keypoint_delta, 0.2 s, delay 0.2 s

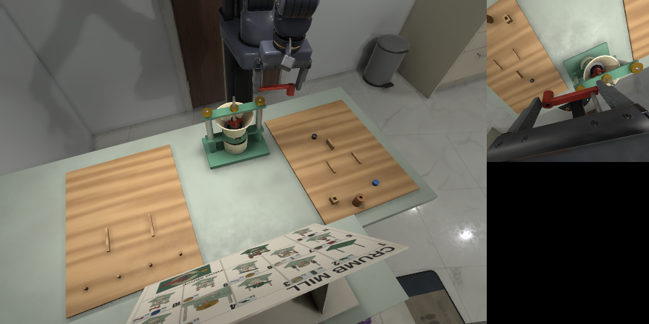R 90 455 561, -6 100 6, -98 -5 -19, 105. Base. Camera 1582, 0 82 58, 100 0 0

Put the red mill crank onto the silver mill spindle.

R448489489481493536511498529 B500500500
